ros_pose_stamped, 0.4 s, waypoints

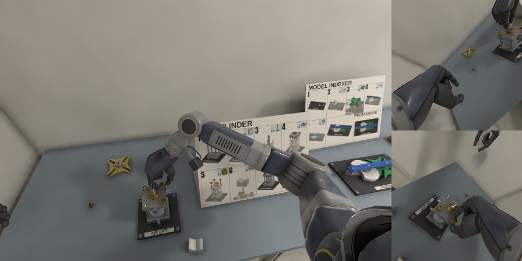R 473 -28 131, 0 0 -100, -3 100 0, 10, tips 15 29 124, 15 64 126, 7 43 70, -10 40 62, -21 39 57. L 397 333 232, 1 0 -100, -94 34 -1, 12, tips 15 -28 124, 15 -66 125, 7 -44 74, -10 -40 66, -21 -39 60. Base. Head -18 42. Camera 113 -25 672, 71 -23 -67, -31 -95 0
right_pose: {position: {x: 0.4729, y: -0.0285, z: 0.1310}, orientation: {x: -0.015, y: 1.000, z: -0.002, w: 0.002}}
right_gripper: {position: 0.0098}
right_thumb: {thumb_x: 0.0154, thumb_y: 0.0291, thumb_z: 0.1243}
right_index: {index_x: 0.0153, index_y: 0.0643, index_z: 0.1257}
right_middle: {middle_x: 0.0067, middle_y: 0.0434, middle_z: 0.0703}
right_ring: {ring_x: -0.0098, ring_y: 0.0405, ring_z: 0.0615}
right_little: {little_x: -0.0211, little_y: 0.0394, little_z: 0.0571}
left_pose: {position: {x: 0.3974, y: 0.3333, z: 0.2322}, orientation: {x: -0.573, y: 0.819, z: -0.002, w: 0.002}}
left_gripper: {position: 0.0118}
left_thumb: {thumb_x: 0.0151, thumb_y: -0.0280, thumb_z: 0.1242}
left_index: {index_x: 0.0150, index_y: -0.0658, index_z: 0.1254}
left_middle: {middle_x: 0.0066, middle_y: -0.0438, middle_z: 0.0740}
left_ring: {ring_x: -0.0099, ring_y: -0.0402, ring_z: 0.0659}
left_little: {little_x: -0.0214, little_y: -0.0393, little_z: 0.0597}
base: {forward: 0.0000, left: 0.0000, turn_left: 0.000}
head: {pan: -0.312, tilt: 0.733}

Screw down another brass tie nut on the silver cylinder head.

right_pose: {position: {x: 0.4729, y: -0.0266, z: 0.1319}, orientation: {x: -0.158, y: 0.987, z: 0.002, w: 0.003}}
right_gripper: {position: 0.0099}
right_thumb: {thumb_x: 0.0157, thumb_y: 0.0300, thumb_z: 0.1239}
right_index: {index_x: 0.0153, index_y: 0.0654, index_z: 0.1257}
right_middle: {middle_x: 0.0057, middle_y: 0.0436, middle_z: 0.0739}
right_ring: {ring_x: -0.0098, ring_y: 0.0404, ring_z: 0.0642}
right_little: {little_x: -0.0212, little_y: 0.0395, little_z: 0.0590}
left_pose: {position: {x: 0.3977, y: 0.3340, z: 0.2319}, orientation: {x: -0.573, y: 0.819, z: -0.002, w: 0.002}}
left_gripper: {position: 0.0111}
left_thumb: {thumb_x: 0.0154, thumb_y: -0.0277, thumb_z: 0.1242}
left_index: {index_x: 0.0147, index_y: -0.0657, index_z: 0.1253}
left_middle: {middle_x: 0.0066, middle_y: -0.0432, middle_z: 0.0737}
left_ring: {ring_x: -0.0099, ring_y: -0.0401, ring_z: 0.0657}
left_little: {little_x: -0.0209, little_y: -0.0392, little_z: 0.0591}
base: {forward: -0.0001, left: -0.0001, turn_left: 0.000}
head: {pan: -0.310, tilt: 0.733}
